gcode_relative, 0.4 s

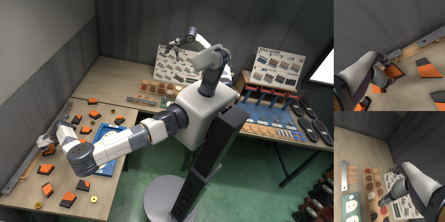R 539 -317 377, 0 0 -100, 100 0 0, 96, tips 15 -12 123, 21 106 124, 4 106 125, -13 107 122, -28 104 102. L 531 577 65, 0 0 -100, -67 -74 0, 34, tips 15 -22 124, 23 -71 125, 6 -72 125, -10 -42 57, -22 -41 51. Camera -276 712 1066, 43 -59 -68, -70 -70 16

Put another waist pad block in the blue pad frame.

T2 G91 G1 X-9.8 Y-15.1 Z29.2 A0.1 B-0.1 C-11.2 S20.0
T2 M100 (thumb) -0.9 0.7 0.9
T2 M100 (ring) -0.9 -0.8 -0.9
